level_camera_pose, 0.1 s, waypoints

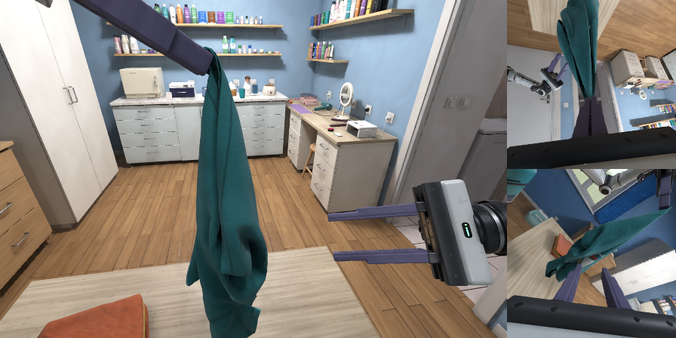R 129 252 269, -96 24 17, -7 -75 66, 45. L -62 9 276, 69 53 50, -59 0 81, 2. Base. Head -8 27. Camera 1399, 0 45 89, 100 0 0
R532563317404524517493425566045 L485502319569553550441500581002 B500500500 E500500

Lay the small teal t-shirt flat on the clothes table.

R531567316404524517501445584048 L484502319569552550441500581004 E501502
